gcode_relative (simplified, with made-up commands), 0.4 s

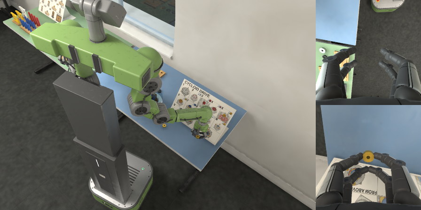R 332 -465 71, 0 -1 -100, -2 100 -1, 20, tips 18 -18 146, 18 18 146, -18 5 142, -18 -5 142. L 281 518 350, 1 0 -100, -100 6 -1, 56, tips 19 36 146, 18 -36 146, -18 -36 146, -18 36 146. Base. Camera -587 -561 1462, 57 26 -78, 45 -89 4

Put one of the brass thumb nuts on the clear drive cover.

T1 G91 G1 X24.4 Y55.0 Z33.3 A0.1 B-0.1 C34.0 S4.4
T2 G91 G1 X-0.1 Y0.4 Z-0.2 A0.0 B0.0 C0.0 S56.1
